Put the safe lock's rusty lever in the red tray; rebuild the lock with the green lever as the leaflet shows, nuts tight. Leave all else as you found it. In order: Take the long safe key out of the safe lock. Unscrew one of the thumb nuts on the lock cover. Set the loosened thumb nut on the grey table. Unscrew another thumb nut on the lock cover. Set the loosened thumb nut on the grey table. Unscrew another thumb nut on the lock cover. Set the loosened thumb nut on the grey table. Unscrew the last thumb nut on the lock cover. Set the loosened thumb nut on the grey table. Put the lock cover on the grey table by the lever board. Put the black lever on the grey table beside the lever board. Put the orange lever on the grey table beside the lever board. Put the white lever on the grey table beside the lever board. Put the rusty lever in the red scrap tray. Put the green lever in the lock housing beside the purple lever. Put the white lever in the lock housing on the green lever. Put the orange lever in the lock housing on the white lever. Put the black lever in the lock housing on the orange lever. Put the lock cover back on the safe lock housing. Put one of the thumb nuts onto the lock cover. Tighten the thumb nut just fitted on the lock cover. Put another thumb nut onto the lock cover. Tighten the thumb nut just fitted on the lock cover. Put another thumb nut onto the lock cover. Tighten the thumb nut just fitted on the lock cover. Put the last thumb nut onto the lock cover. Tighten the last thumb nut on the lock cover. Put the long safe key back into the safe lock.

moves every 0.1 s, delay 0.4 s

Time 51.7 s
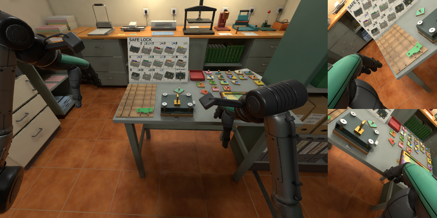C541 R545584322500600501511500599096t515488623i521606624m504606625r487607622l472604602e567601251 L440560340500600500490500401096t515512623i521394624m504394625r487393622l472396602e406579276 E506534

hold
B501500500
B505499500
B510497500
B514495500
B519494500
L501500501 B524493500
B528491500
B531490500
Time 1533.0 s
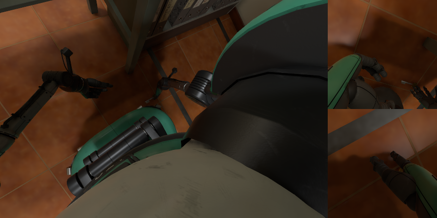C570 R556722308447577536561564453047t569587587i534646594m497652603r477648593l451624582e563590275 L490672285591542505542409503046t515484624i524423625m507423625r490460566l479461559e435585214 E460562

R498496497m505498502
R498494498
R498491498m503498503
R498488499m501498503
R499488499m497500501
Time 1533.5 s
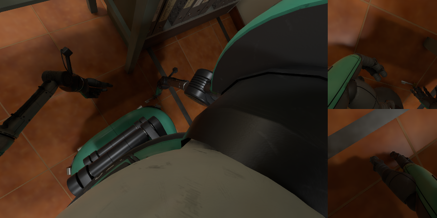C570 R555722308446575539557567452049t569587587i534645594m508657596r477646596l451624583e566590272 L490671285591542505542409503046t515484624i524423625m507423625r490460566l479461559e435585213 E460562

R499493499m496501500
Rm496501499
hold
hold
hold
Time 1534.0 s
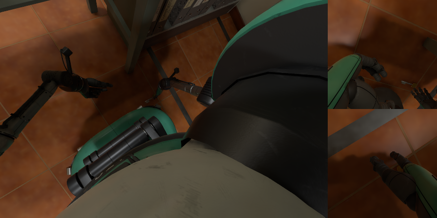C571 R555718307444572541556570455048t569587587i534645594m508656599r477646596l451624583e576588267 L489671285591542505542409503046t515484624i524423625m507423625r490460566l479461559e435585213 E460562

hold
B494499501
B483497500
B476496500
B480497500
hold
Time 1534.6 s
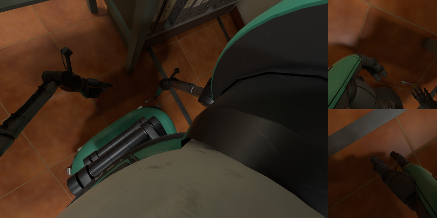C570 R555718307443571541556570455048t569587587i534645594m506656599r477646596l451624583e576588267 L490671285591542505542409503046t515484624i524423625m507423625r490460566l479461559e435585212 E460562

hold
hold
hold
hold
hold
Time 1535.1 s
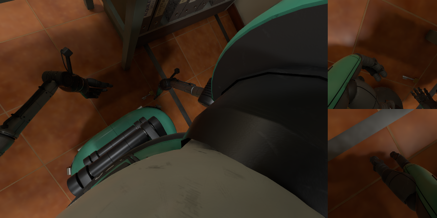C571 R554718308443571541555570455048t569587587i534645594m506656599r477646596l451624583e575588268 L489672285590542505542409503046t515484624i524423625m507423625r490460566l479461559e435585213 E460562

hold
hold
R494499498500498500500i500501499m500501498r500502497l499500499
R487499496500495501500
R479498495501493501500
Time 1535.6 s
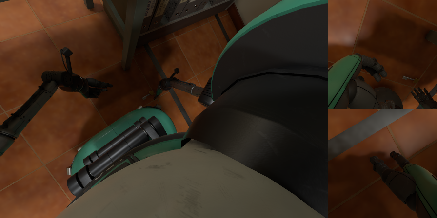C571 R555718307443571541556570455048t569587587i534645594m506656599r477646596l451624583e576588267 L489672285591542505542409503046t515484624i524423625m507423625r490460566l479461559e435585213 E460562

R475498495501491501500
R473498494500490502500
R472498494500490502500
R471498494501490502500
R471498493501490501500
